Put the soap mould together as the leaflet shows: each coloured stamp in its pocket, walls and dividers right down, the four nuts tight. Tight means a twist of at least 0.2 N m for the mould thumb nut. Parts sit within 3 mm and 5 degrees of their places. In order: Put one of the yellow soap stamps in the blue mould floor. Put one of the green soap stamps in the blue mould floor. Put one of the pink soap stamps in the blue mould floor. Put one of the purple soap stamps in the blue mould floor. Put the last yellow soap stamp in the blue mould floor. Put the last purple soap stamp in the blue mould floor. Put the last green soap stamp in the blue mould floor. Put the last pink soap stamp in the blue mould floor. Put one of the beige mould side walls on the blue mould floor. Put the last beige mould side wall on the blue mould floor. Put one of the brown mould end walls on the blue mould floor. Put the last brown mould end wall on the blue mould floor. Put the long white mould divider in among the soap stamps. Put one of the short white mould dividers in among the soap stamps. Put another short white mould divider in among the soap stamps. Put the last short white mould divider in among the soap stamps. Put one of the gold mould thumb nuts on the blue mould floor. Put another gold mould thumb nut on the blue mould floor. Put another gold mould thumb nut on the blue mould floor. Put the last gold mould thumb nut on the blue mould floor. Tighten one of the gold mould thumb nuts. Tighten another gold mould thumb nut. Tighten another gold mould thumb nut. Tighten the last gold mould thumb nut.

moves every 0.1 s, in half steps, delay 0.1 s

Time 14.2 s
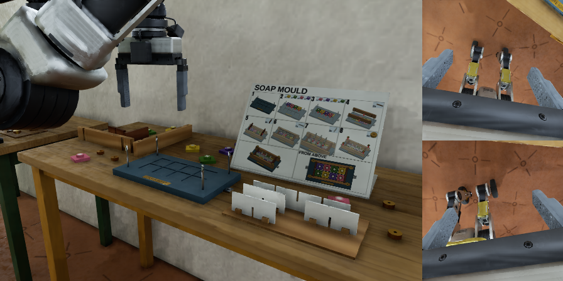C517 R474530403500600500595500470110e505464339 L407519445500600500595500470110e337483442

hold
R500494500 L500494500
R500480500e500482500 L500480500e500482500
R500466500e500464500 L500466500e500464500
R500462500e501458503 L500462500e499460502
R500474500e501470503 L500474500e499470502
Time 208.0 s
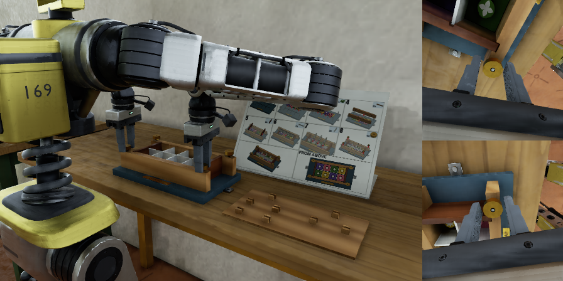C517 R497579444500600500457500410034e549519394 L437579486500600500460500408034e384490521

R498500499500426500500 L498500499500426500500
R500500500500392500500 L500500500500392500500e495508502
R500500500500380500500 L500500500500380500500
R500500500500380500500 L500500500500378500500
R500500500500380500500e502482505 L500500500498378499500e496510501
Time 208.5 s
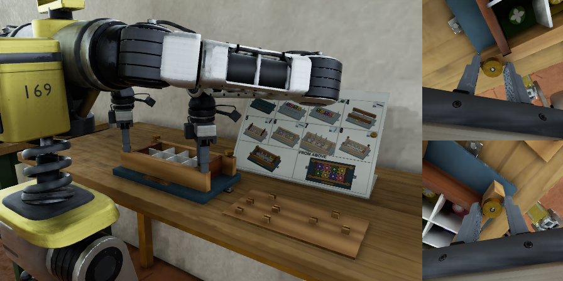C517 R497579444500600500533500406034e550516395 L437579486500600500537500407034e383491521

R500500500500378500500 L500500500500380500500
R502500501498378499500 L500500500500380500500
R500500500498380499500 L500502500500378500500
R500498500500380500500e501484504 L500500500500378500500e497508501
R500498500500378500500 L500500500500380500500
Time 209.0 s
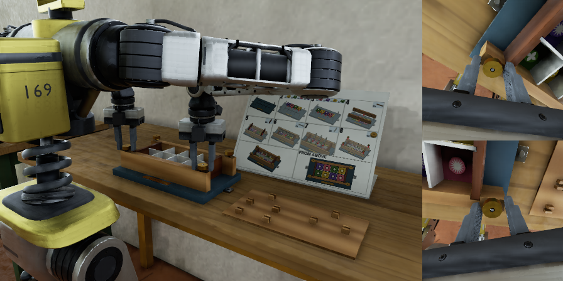C517 R497579444500600500599500487034e550513396 L437579486500600500600500492034e382495521

R500500500500378500500 L500500500500380500500
R500500500500380500500 L500500500500378500500e496510501
R500500500500380500500 L500500500500378500500
R500500500500378500500e501484504 L501500498500380500500
R500500500500378500500 L500500500500380500500
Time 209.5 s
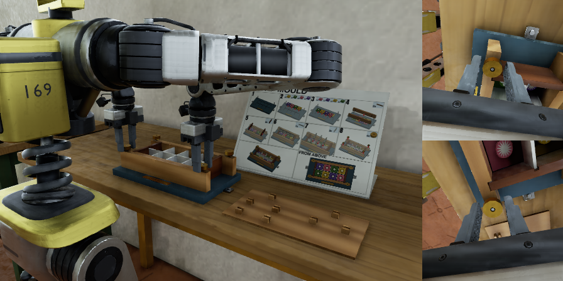C517 R497579444500600500556500583034e550510397 L437579486500600500552501585034e381498522

R500500500498380499500 L500500500500380500500e496510501
R500500500498380499500 L500500500500378500500
R500500500500378500500 L500500500500378500500
R500500500500378500500e499486502 L498500499500378500500e494510500
R500500500500380500500 L500500500502380501500
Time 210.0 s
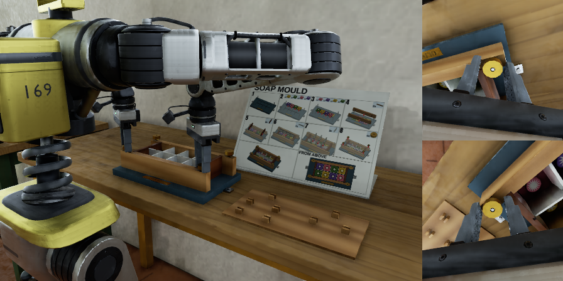C517 R497579444500600500450500587034e550506398 L437579486500600499447501585034e379501522

R500500500500380500500 L500500500500380500500
R500500500500378500500e499486502 L500500500500380500500e500512500
R500498500500378500500 L500500500500378500500
R500500500500380500500 L500500500500378500500
R500500500499380502500 L500500500500378500500e500510500
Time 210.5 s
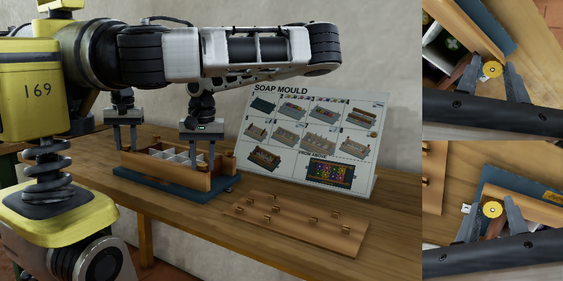C517 R497579444501600500400501494034e550503399 L437579486500600500400500491034e378504522

R500500500500404500500 L500500500500406500500
R502500501500452500500 L500500500500454500500
R500500500500488500466 L500500500500488500466
hold
R500500500500500500500
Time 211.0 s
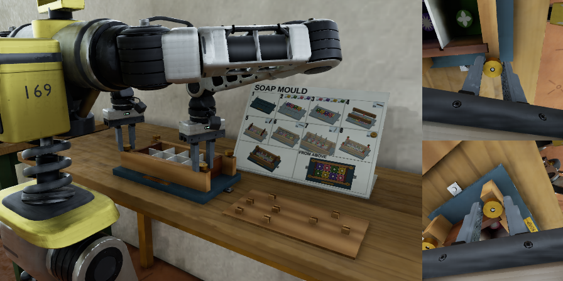C517 R497579444500600500417500444026e550502400 L437579486500600500420500441026e377506522

hold
R500500500500526500500e499496502 L500500500500526500500
R500500500500574500500 L500500500500574500500
R500500500500608500500 L500500500500608500500
R500500500500620500500 L500500500500620500500e504488499
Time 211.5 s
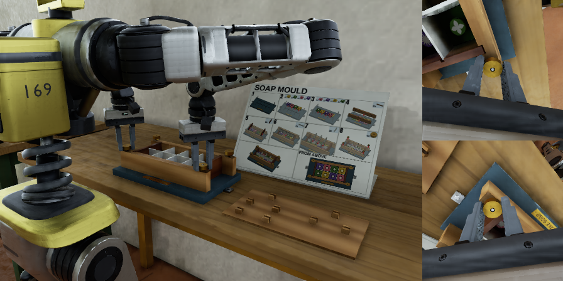C517 R497579444500600500403500475026e550502400 L437579486500600500404500472026e377505522

R500500500500622500500e501510496 L500500500500620500500
R500500500500622500500 L500500500500620500500
R500500500500622500500 L500500500500622500500
R500500500500622500500e503512497 L500500500500622500500e509486499
R500500500500620500500 L500500500500622500500
